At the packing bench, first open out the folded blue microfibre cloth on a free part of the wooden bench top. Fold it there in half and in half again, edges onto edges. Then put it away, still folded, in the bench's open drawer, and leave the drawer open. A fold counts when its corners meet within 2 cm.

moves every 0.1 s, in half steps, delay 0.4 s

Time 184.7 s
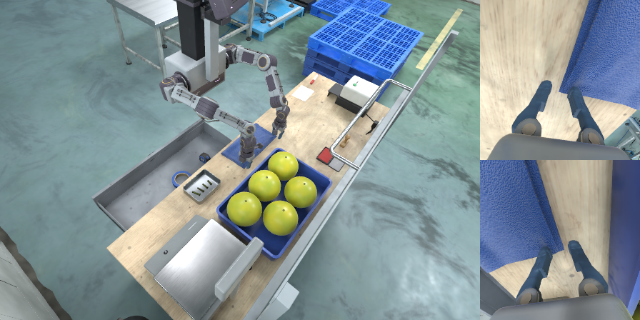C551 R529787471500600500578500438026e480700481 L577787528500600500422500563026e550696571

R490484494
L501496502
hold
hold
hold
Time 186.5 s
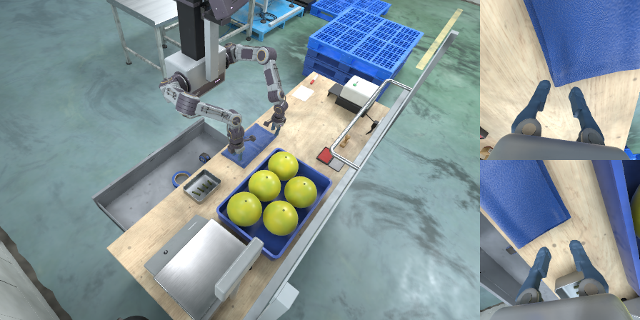C551 R516768471510599505558498419030e459686470 L572781529500600500469500595030e548687572

R496496502 L500526500
L502514499
L500504500500498500490
hold
hold
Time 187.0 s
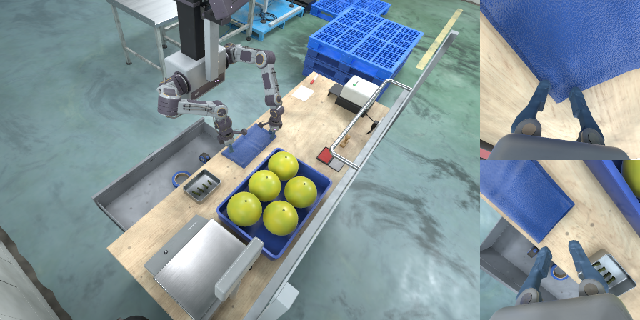C551 R507758475520598507536499407027e443684466 L568788529500600500490500599030e547691569

L498502501500500500493
hold
L499502498500500500492
L499502498500500500504
L500502500500500500497
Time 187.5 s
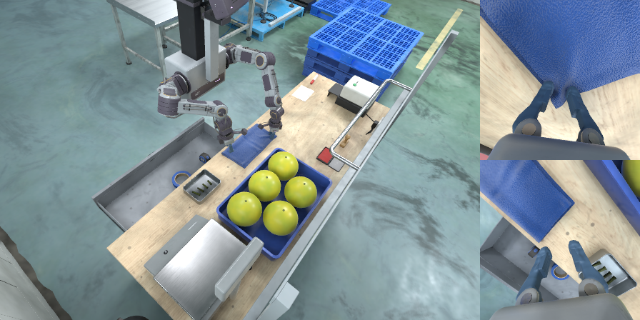C551 R507758475519598507536500407027e443684466 L569790528500600500489500599020e547692568

L498502501
L497502499500498500495
L496502497
hold
hold
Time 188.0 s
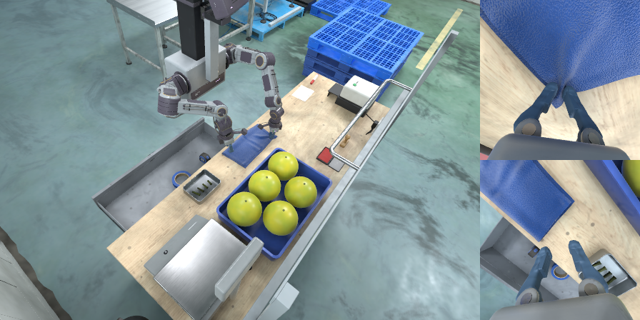C551 R507758475519598507536500407027e443684466 L568790528500600500490500599011e547692568

hold
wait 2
L500474500
L503450501e499468516
L507444501
R501500502 L511460499
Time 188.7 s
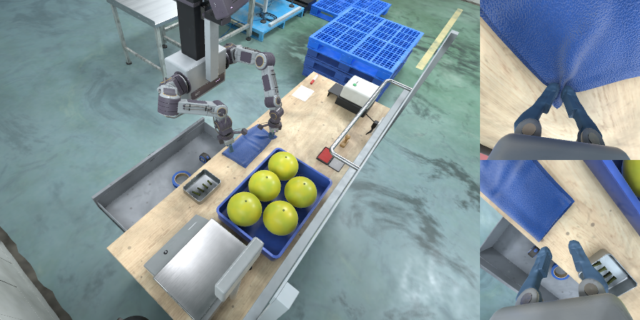C551 R507758475519598507536500407027e443684466 L568790528500600500489500599004e546692568

L520484490
L529502483
L524516485
L512524492
L500530500
